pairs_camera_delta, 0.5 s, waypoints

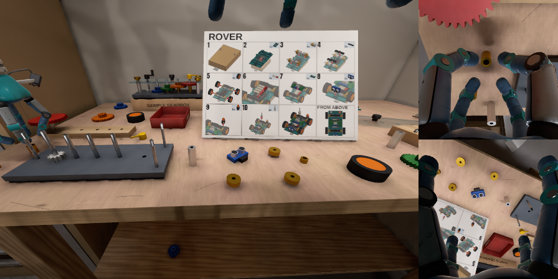R 76 -124 133, 0 88 48, -94 -16 29, 126, tips 0 -73 123, 72 0 123, 0 72 123, -72 0 123. L -418 -10 339, 0 88 48, 68 -36 64, 34, tips 0 24 123, 24 0 123, 0 -24 123, -24 0 123. Base. Head 19 29. Camera 202, 0 -88 -48

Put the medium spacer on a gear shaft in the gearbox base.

L: position x=-1 y=+26 z=+15 rotation rx=+0.0 ry=+0.0 rz=+0.0 grip=+1 thumb thumb_x=+0 thumb_y=+0 thumb_z=+0 index index_x=+0 index_y=+0 index_z=+0 middle middle_x=+0 middle_y=-1 middle_z=+0 ring ring_x=+0 ring_y=+0 ring_z=+0
